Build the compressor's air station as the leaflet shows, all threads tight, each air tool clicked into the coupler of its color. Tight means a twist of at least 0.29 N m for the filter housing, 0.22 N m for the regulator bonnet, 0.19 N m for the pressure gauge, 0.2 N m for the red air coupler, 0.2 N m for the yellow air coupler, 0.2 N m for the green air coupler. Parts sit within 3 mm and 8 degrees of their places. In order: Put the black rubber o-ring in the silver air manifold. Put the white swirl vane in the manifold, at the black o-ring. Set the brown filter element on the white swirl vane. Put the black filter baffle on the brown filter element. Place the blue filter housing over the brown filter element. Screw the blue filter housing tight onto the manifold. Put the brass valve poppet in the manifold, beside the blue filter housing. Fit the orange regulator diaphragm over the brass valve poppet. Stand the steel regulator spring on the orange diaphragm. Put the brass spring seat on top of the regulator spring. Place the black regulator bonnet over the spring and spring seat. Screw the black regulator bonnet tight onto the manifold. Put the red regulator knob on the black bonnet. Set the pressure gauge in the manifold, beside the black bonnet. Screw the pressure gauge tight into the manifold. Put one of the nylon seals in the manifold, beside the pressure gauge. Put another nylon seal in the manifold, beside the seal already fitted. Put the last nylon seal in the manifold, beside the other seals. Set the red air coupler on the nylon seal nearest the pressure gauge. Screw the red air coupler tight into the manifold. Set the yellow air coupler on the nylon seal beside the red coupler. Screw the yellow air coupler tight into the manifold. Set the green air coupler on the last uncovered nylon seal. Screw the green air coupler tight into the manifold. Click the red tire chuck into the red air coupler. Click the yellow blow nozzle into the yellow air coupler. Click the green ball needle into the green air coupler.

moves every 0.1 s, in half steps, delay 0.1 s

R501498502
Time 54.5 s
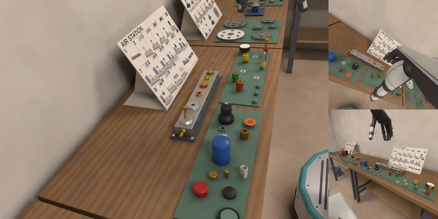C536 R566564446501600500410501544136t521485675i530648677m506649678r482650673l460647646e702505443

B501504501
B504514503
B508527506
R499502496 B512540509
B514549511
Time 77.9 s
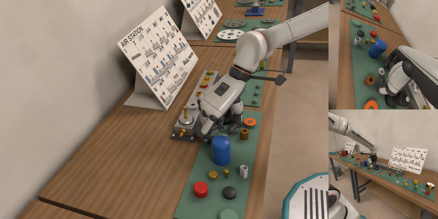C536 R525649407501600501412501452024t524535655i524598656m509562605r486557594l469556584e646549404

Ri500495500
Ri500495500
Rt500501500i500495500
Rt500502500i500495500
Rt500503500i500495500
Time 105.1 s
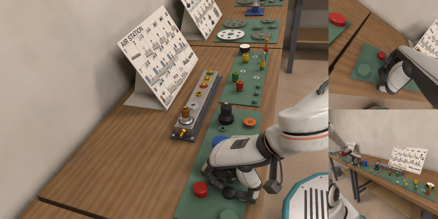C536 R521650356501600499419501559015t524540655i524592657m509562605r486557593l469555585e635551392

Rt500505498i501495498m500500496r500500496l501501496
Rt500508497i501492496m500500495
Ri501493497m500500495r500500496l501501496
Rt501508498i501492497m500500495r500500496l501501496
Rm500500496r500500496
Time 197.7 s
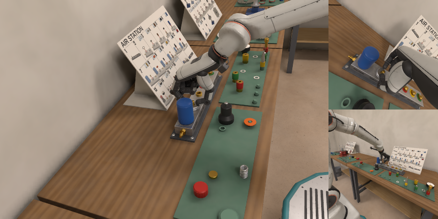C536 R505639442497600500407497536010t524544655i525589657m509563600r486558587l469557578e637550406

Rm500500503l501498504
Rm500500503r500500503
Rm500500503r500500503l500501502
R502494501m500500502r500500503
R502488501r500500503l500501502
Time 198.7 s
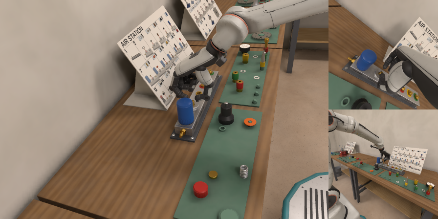C536 R505634442500600500407500536009t524545654i525589657m509562605r486557594l469555585e636550407

R502494500
hold
hold
R506484499500502500500t500497500i500502500
R514470497500504500500t500491500i499508499
R530468489500510500500t499488502i498510500
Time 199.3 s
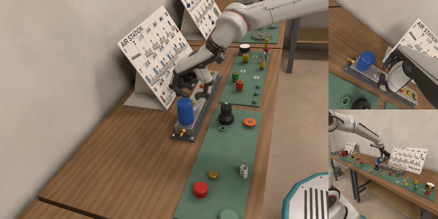C536 R505632442501600500407501537010t524544654i525590657m509562605r486557594l470555585e637550406

R548480478500518500500t499491501i499508500
R569488469500526500500t499496500
R584490463500532498500
R593492459500536498500t500500499
R600494455501538498500
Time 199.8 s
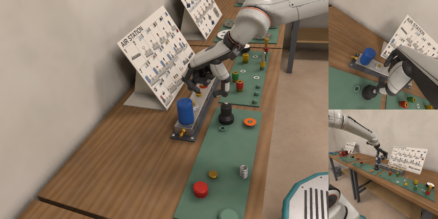C536 R519627436500600499416500554027t523533655i524600657m509562606r486557594l470555585e652548402

R598494456501538496500
R591498459499536496500
R582514464499532496500
R567534469499524494500
R544560479499516494500
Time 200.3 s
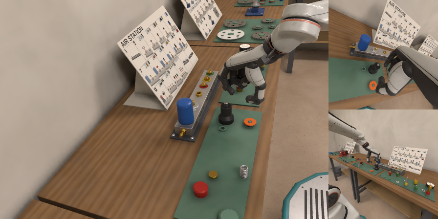C536 R544627425498600500438499579027t523533654i524600657m509562606r486557594l470555585e673551402

R520572491499508494500
R509566496
R504546499
R502522501
R500506502
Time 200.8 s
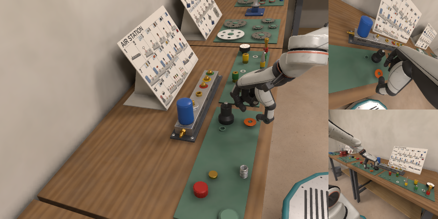C536 R550642422501600499445501583027t523533654i524600657m509562606r486557594l470555585e673551403

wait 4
R500500500
hold
hold
hold
R500510500
R500522500
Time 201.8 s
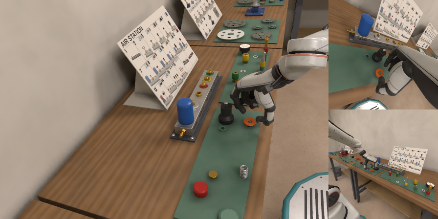C536 R550644422501600499445501583027t523533654i524600657m509562606r486557594l470555585e673551403

R500524502
R500518502
R502510501
hold
R500498500
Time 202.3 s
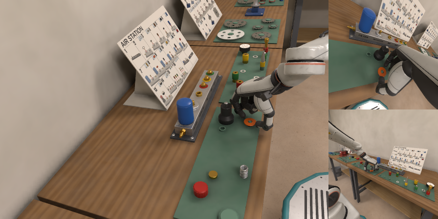C536 R550649422501600499445501583027t523533654i524600657m509562606r486557594l470555585e671550403

hold
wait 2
R498500499t501505500i500497500
Rt501507500i500495500
R500498500i501495500
Ri501495500
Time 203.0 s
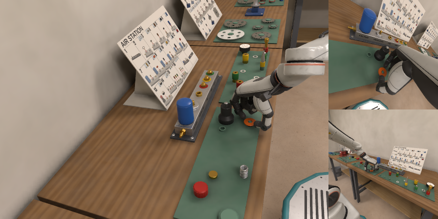C536 R550649422501600499445501583020t524538654i524596657m509562606r486557594l470555585e670550403

Ri501495500
Rt500501500i500495500
Rt500498500i500499499
Rt500501499i500498498m500500497r500500497l501500498
Rt500504498i500496498m500499495r500500496l501501496
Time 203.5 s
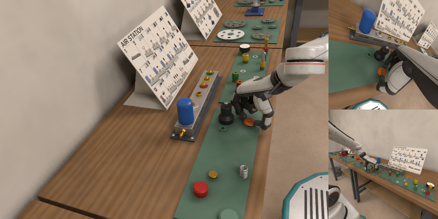C536 R550648422501600499445501583017t524539655i525592656m509562606r486557594l470555585e671550403

Rt501505499i501494499r500500496
Rm500500495r500500496l501501496
Rm500500495r500500496l501501496
Rr500500496
Rt500506498m500500496r500501496l500501497
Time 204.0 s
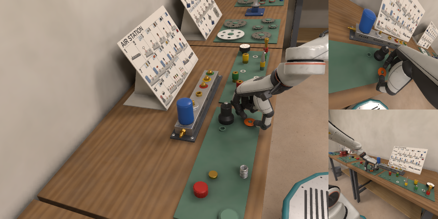C536 R550648422501600499445501583016t524539655i525591657m509562597r486557587l470557578e671550403

Rm500500496r500501496l500501497
hold
Rm500501496r499501496l500501497
hold
hold
